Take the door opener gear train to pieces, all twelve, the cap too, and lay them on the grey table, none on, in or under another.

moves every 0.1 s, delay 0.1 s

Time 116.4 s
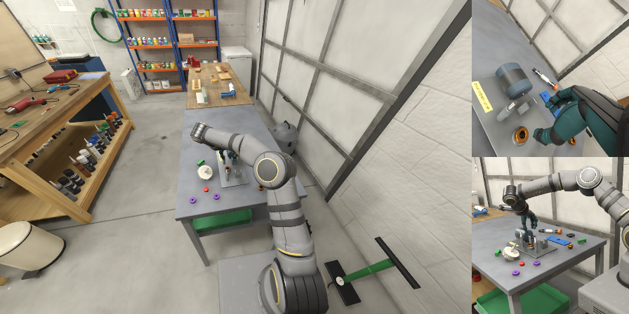C544 R492630386503600504589495545041t513512604i520566606m505566605e526575316

hold
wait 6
R501500501
hold
hold
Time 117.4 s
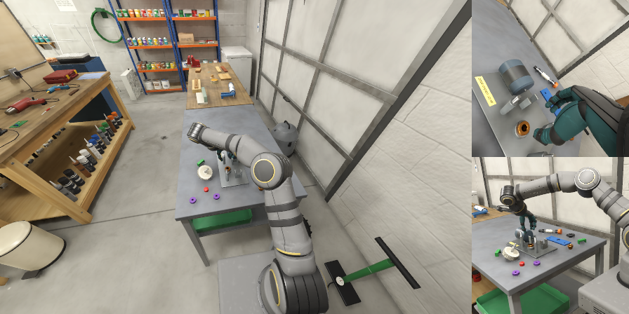C544 R491630385504600502589496545041t513512604i520566606m505566605e524575317

R501499500
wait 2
R501508500
R502519500
R502532500
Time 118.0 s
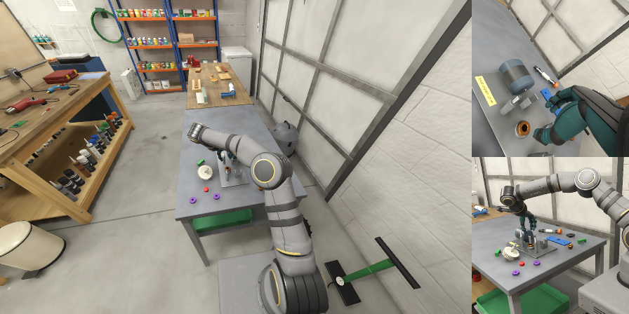C544 R491631385504600502589496545041t513512604i520566606m505566605e524576317

R502538500500501499500
R501537500
R500530500
R500523500
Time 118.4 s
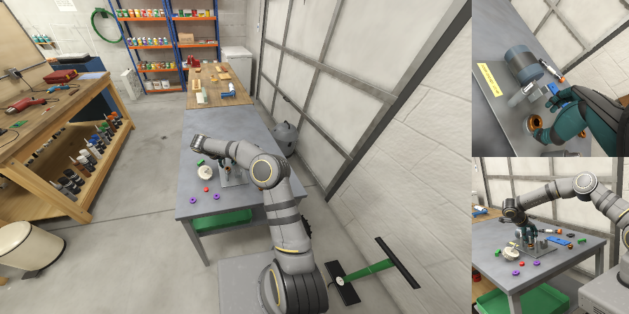C544 R491644385505600502589495544041t513512604i520566606m505566605e524579319

R501517500
R501510500
hold
hold
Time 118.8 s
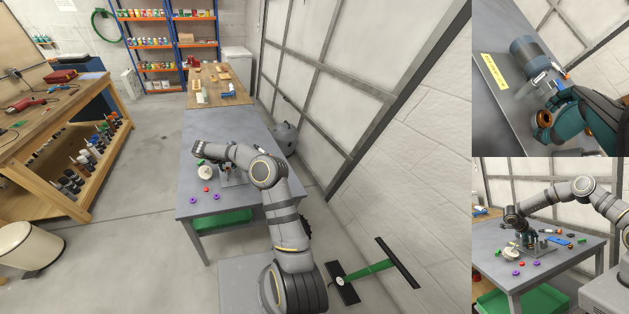C544 R491649385505600502589495544041t513512604i520566606m505566605e524582321

hold
Rt500503501i500497500m500498500
Rt500509501i500491500m500492500
Rt500512500i500488500m500488500
Rt500502500i500499500m500499500
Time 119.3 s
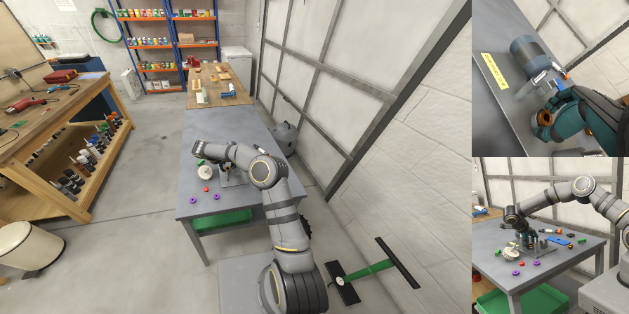C544 R491649385505600502589495544032t513517605i520561606m505562605e524582321

R501500500t500506498i500499499m500501499
hold
Rt500509498i500495499m500496499
hold
hold
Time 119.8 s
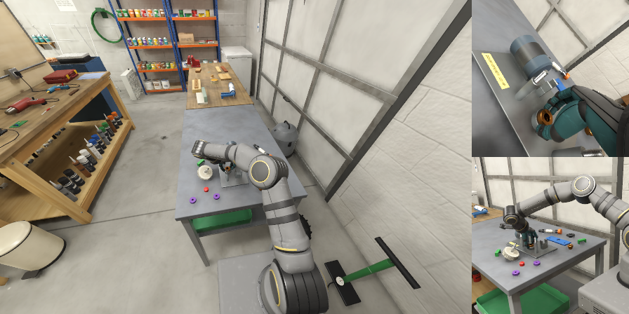C544 R491649385505600502589495544026t513520604i520558605m505559604e524582321

R501499500
R501498500t501507499i499498500
R501494500
R501490500
R501483501t501506499i500496499m500497499
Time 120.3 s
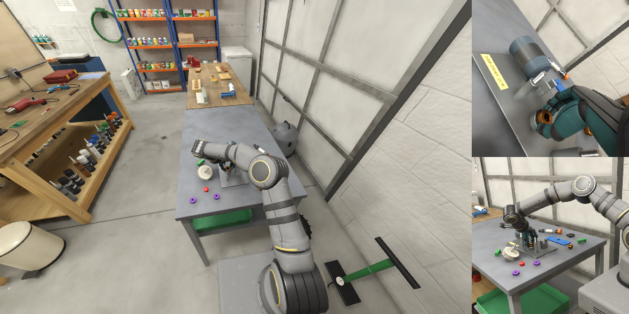C544 R491648385505600502589495544023t513522604i520557605m505558604e524581320

R501475501t500507499i500495499m500496499
R501462500t500508498i499494498
R501453500t501510498m500495499
R500452500t501511498i499494499
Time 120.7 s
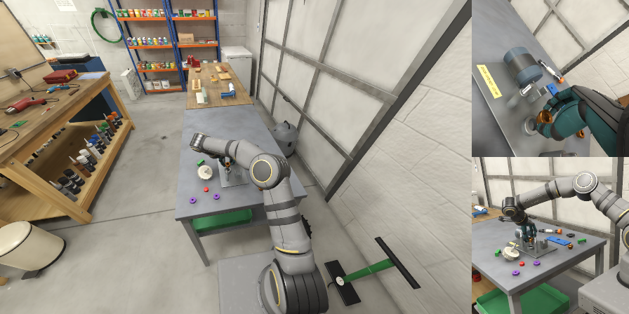C544 R491636385505600502589495544021t513522604i520556605m505557604e524577318

R500459500t501512497i499493499m500495499
R500474500t501514496m500494498
R501487500t502515496i499491498m500492498
Rt502516495i499490497m500492497
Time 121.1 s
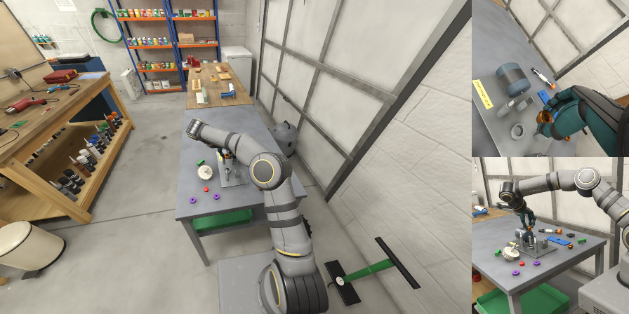C544 R491626385505600502589495544021t513523604i520556606m505557605e524575316

Rt502517495
Rt502518494i498490497m500491497
R502500498t502520494i498490497
R506500490
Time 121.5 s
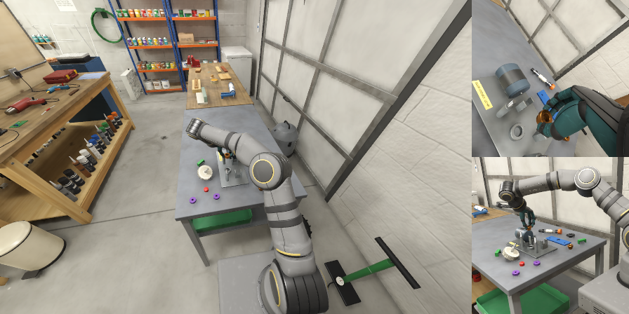C544 R491625385505600502589495544020t513523604i520555605m505556605e524575316

R511500479500502501500
R518501464500504501500e524477483
R523505453499506500500e527472476
R526515448499507500500
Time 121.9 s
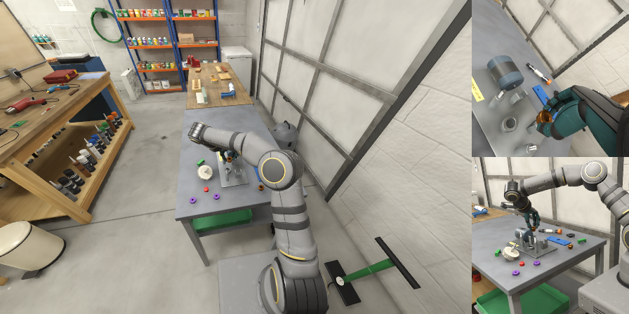C544 R495626377504600502591496542020t513523604i520556605m506556605e528570313

R526527449499508500500
R523540454499508500500
R520547461499508499500
R514547472499507500500
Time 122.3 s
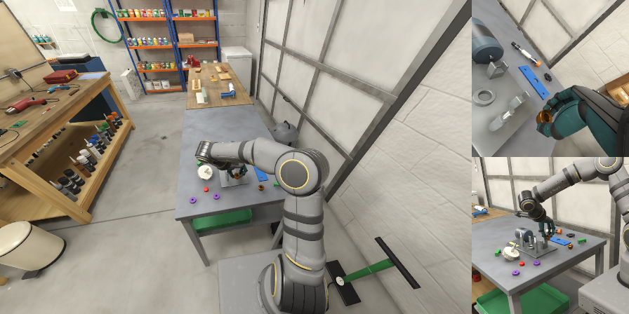C544 R503636360504600502594495534020t513523604i520556605m506556605e535561304

R510542482499505500500
R505532492
R502522497
hold
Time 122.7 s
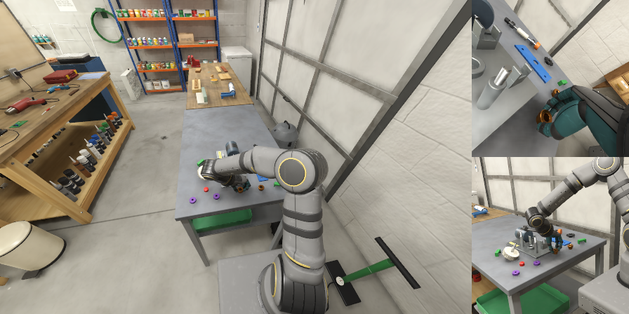C544 R507651353505600501596495529020t513523604i520556605m506556605e536564307

R501504500
hold
Rm499490496
hold
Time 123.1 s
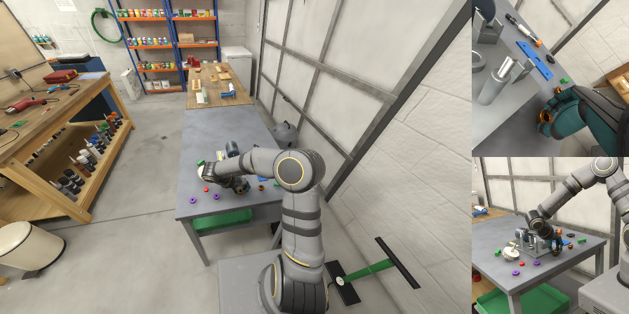C544 R507652353505600501596495529020t513523604i520556605m505556605e536564307

Rt502515496i499492498m500493497
R500500501t501505499i500497499m501498499
R500501501t500499500i500501500m501501500
Ri500502500m500502500
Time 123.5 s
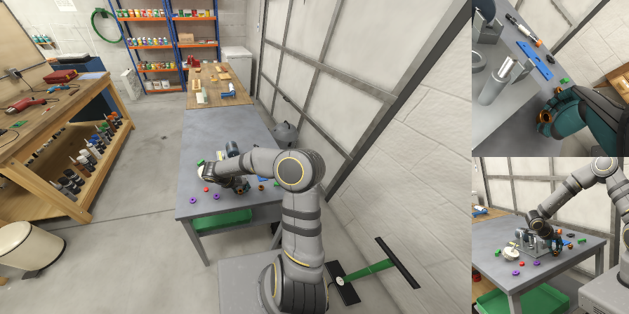C544 R507652353505600501596495529021t513522605i521556605m506556605e536564307

Rt500499500i500502500m500502500
Rt500498500i500502500m500502500
R501499500t500494500i500505500m500506500
R501491500t500489500i499510500m500511501
R501480499502500501500t500485500i499515500m500515501
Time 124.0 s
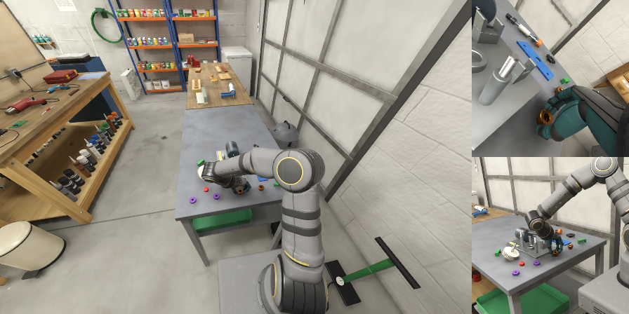C544 R507653353505600501596495529031t513518605i521561605m506561605e536564308

R502465496506500503500t500483500i500517500m500517500
R503454492511500505500t500483500i500517500m500517500
R505448488515500507500
R506447486517500508500
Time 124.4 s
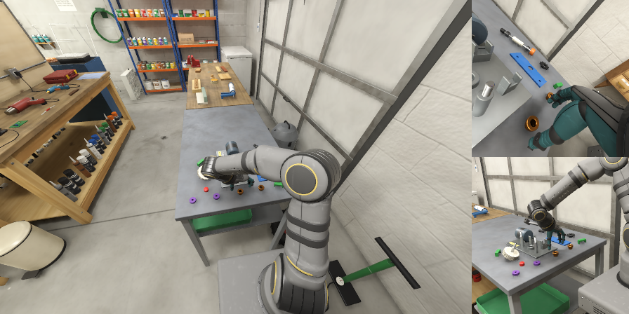C544 R507640352500600509596497529072t513497605i520582606m506582606e537558299

R506450485517500508500
R505454486516500507500
R504461489513500505500
R503470492510500504500
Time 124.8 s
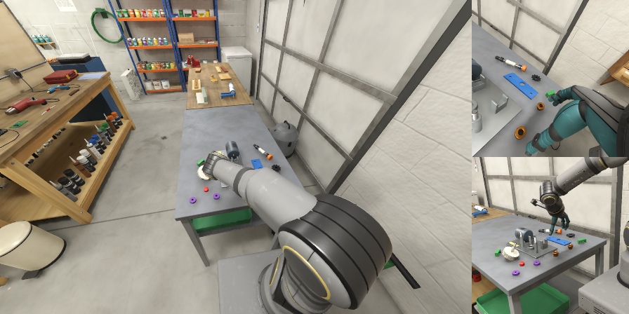C544 R509623348491595529596500528078t513494605i520585606m506585606e528549266

R502482496
hold
R501498501
hold
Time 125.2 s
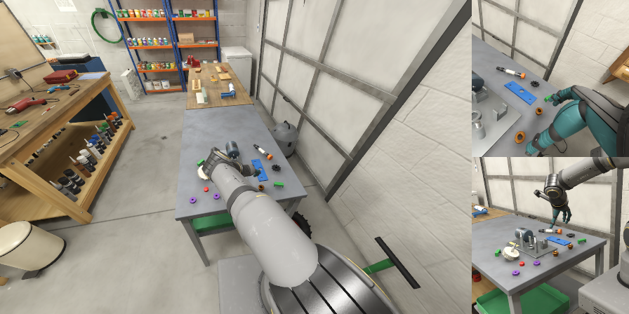C544 R509617346488593536596501529078t513494605i520585606m506585606e523551252

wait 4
R501501501
hold
hold
hold
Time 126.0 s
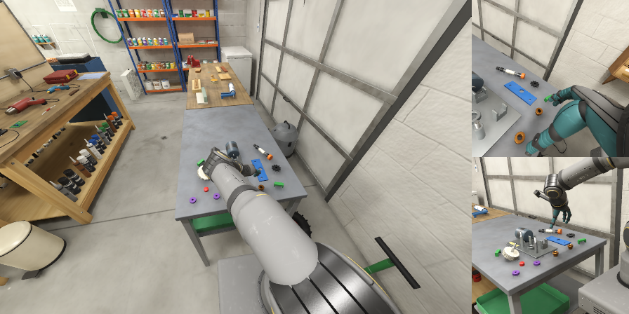C544 R509617346488593535596501528078t513494605i520585606m506585606e523551252

hold
hold
hold
hold
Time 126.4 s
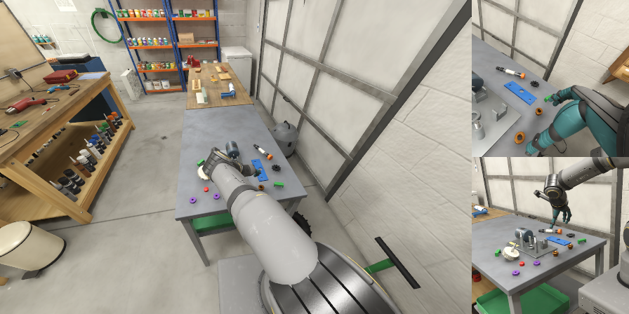C544 R509617346488593535596501528078t513494605i520585606m506585606e523551252

hold
hold
hold
